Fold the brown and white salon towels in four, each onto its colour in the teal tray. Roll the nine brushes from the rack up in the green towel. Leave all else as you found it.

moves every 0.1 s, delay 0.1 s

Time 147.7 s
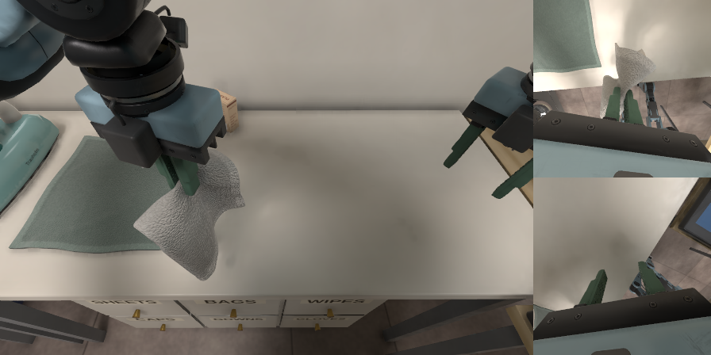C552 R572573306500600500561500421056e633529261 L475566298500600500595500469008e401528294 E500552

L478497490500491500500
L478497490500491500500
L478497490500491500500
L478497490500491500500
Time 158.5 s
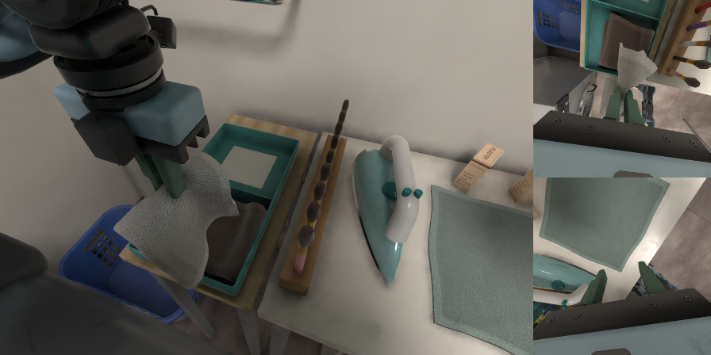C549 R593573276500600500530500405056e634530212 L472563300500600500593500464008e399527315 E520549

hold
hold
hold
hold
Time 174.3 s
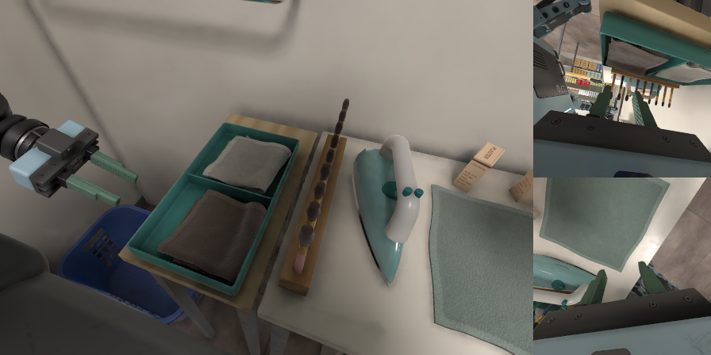C549 R593572276500600500530500405056e634530212 L444585318585547476527500596038e356543268 E520549

hold
L500500500
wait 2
E492500
E474500
E456500
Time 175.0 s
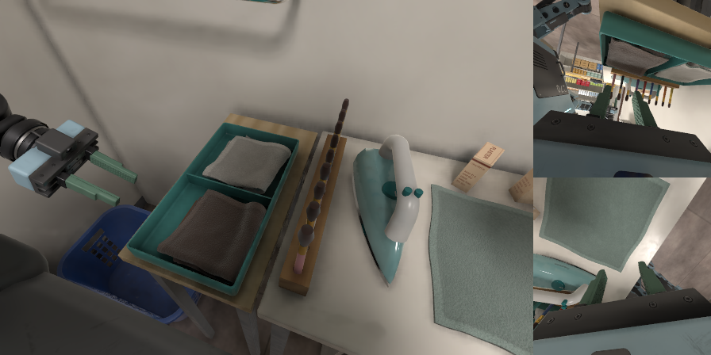C549 R592572277500600500531500405056e634530213 L444585317585547477526500596038e356543267 E520549

E452500
hold
hold
hold
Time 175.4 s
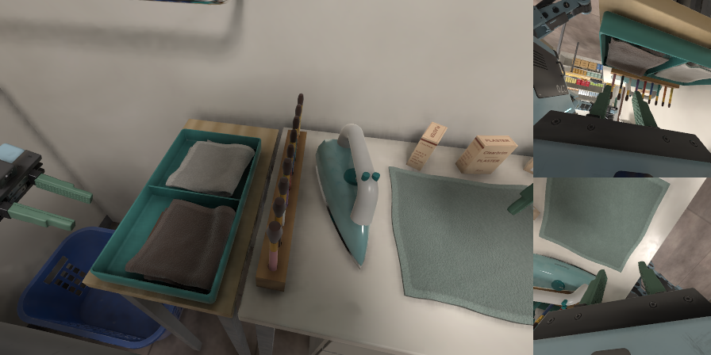C549 R583572292500600500547500412056e636530237 L430585306588547492509500600038e352543241 E510549

hold
hold
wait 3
B500497500
B500492500
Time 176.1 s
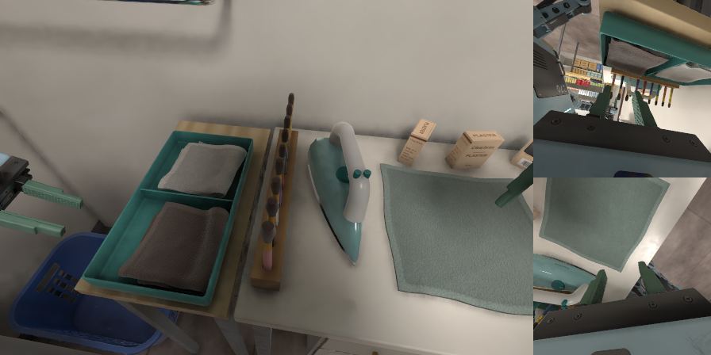C549 R582572294500600500548500412056e636530239 L428585305588547494507500600038e352543238 E509549

B500486500
B500481499
B500477499
B500474499
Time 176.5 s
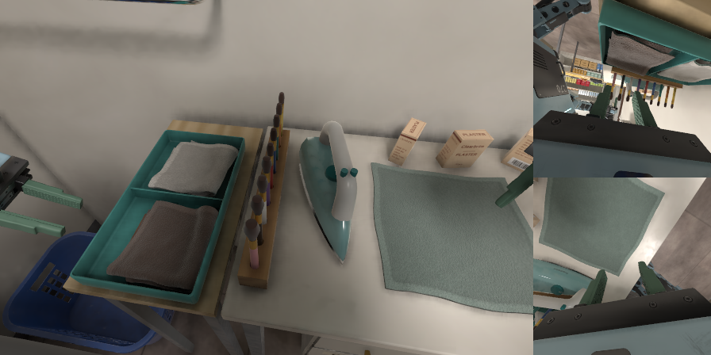C549 R582572294500600500548500412056e634530240 L428585305588547494507500600038e351543239 E509549

B500470499
B501467499
B501465499
B500464499
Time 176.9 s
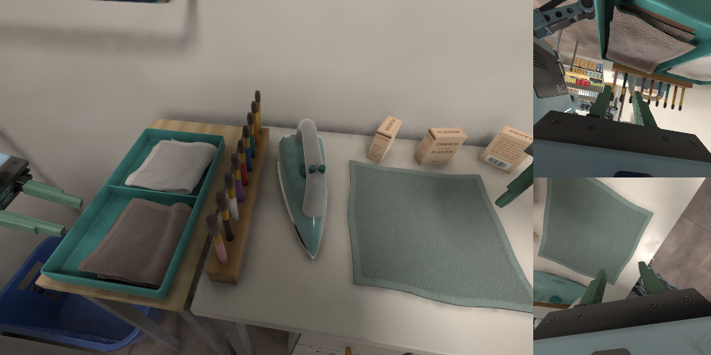C549 R582572294500600500548500412056e634530240 L428585305588547494507500600038e350543239 E509549

B500464499
B500464499
B501464499
B501466499
